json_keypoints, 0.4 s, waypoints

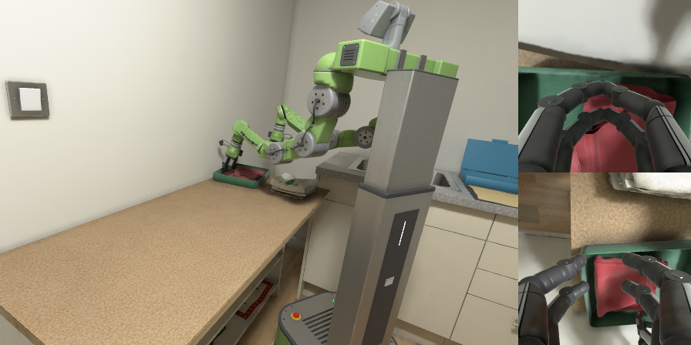R 598 69 131, 4 12 -99, -67 74 6, 40, tips 18 -28 147, 18 28 147, -18 28 147, -18 -28 146. L 687 296 58, 41 5 -91, 65 -71 26, 0, tips 18 2 145, 18 -8 145, -18 -5 146, -18 5 146. Base. Camera -657 892 466, 83 -49 -28, -48 -87 10
{"right": {"points": [592.8, 54.5, 250.5, 617.7, 46.4, 129.6, 577.8, 90.8, 133.2], "thumb": [18.5, -27.9, 146.8], "index": [18.4, 27.9, 146.5], "middle": [-18.4, 27.9, 146.8], "ring": [-18.4, -27.9, 146.5]}, "left": {"points": [637.2, 289.4, 167.4, 693.3, 288.4, 60.9, 680.3, 302.7, 55.8], "thumb": [18.4, 1.9, 145.1], "index": [18.4, -7.6, 145.3], "middle": [-18.4, -4.7, 145.7], "ring": [-18.4, 4.8, 146.1]}, "base": [0.0, 0.0, 0.000]}

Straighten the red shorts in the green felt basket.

{"right": {"points": [592.9, 54.5, 250.4, 617.9, 46.4, 129.5, 577.9, 90.8, 133.1], "thumb": [18.5, -27.6, 146.8], "index": [18.4, 27.7, 146.5], "middle": [-18.4, 27.8, 146.7], "ring": [-18.4, -27.7, 146.5]}, "left": {"points": [623.3, 273.9, 198.4, 676.8, 257.2, 88.0, 636.5, 301.8, 78.5], "thumb": [18.4, 29.6, 145.9], "index": [18.4, -30.0, 146.8], "middle": [-18.4, -29.5, 146.4], "ring": [-18.4, 29.6, 146.7]}, "base": [0.0, -0.1, 0.000]}
